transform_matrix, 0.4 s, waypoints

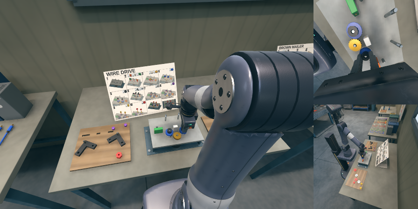R 373 -59 115, 0 0 -100, 99 -12 0, 22. Base. Head -10 46. Camera 20 139 677, 69 -12 -72, -17 -99 0
matrix: 0.121 0.993 -0.003 0.373 0.993 -0.121 -0.003 -0.059 -0.003 -0.003 -1.000 0.115; gripper: 0.022
base: 0.000 0.000 0.000
head: -0.170 0.802

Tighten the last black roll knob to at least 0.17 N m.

matrix: 0.820 0.572 -0.004 0.373 0.572 -0.820 0.000 -0.058 -0.003 -0.003 -1.000 0.115; gripper: 0.000
base: 0.000 0.000 -0.001
